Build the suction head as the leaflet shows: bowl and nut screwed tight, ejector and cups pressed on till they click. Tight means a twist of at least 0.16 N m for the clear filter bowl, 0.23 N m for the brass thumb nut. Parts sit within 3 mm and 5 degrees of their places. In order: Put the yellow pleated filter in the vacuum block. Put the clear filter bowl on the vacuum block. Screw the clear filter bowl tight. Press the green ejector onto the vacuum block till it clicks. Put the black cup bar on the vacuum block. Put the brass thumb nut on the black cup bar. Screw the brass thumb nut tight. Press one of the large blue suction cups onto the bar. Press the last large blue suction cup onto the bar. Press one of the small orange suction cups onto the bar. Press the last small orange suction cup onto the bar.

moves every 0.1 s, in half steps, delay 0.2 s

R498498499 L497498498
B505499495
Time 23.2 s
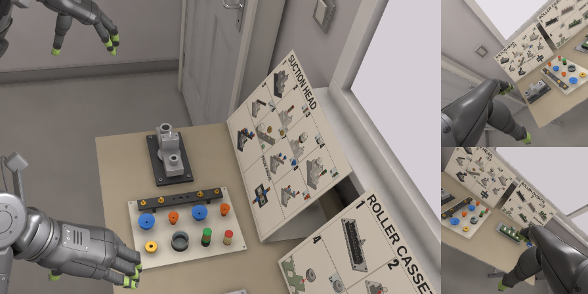C548 R469665329500600499598500520096t515488623i521606624m504606625r487607622l472604602e435668265 L444649446500600500402500480096t515512623i521394624m504394625r487393622l472396602e380664460

B516495483
B528491468
L514502492 B537488459
B537489460
B529491469
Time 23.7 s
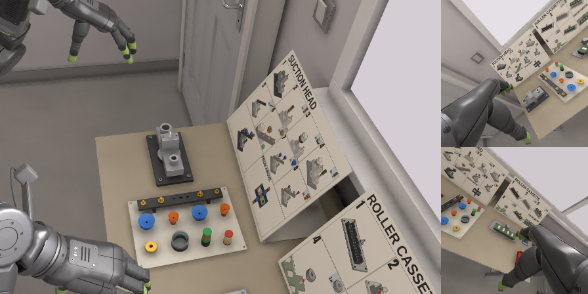C548 R479665317500600499599500512096t515488623i521606624m504606625r487607622l472604602e439669256 L463649435500600500401500488096t515512623i521394624m504394625r487393622l472396602e401664454

B514496485
hold
R479488504
hold
hold
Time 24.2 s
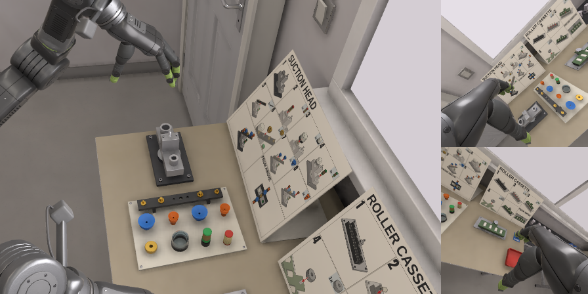C548 R484664308501600499600499507096t515488623i521606624m504606625r487607622l472604602e442668249 L475648427500600500400500494096t515512623i521394624m504394625r487393622l472396602e415663450

hold
L502498497
hold
hold
hold
